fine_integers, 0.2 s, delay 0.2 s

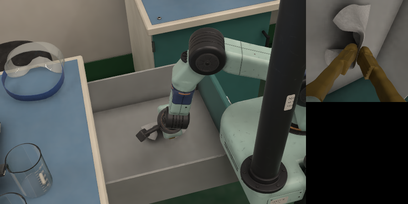R 288 259 47, 64 0 -77, 77 0 64, 2. Camera -449 408 889, 70 -11 -71, -23 -97 -7
28781,25882,4672,18195,18179,6541,248

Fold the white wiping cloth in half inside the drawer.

26836,25859,3399,18215,18202,6516,597
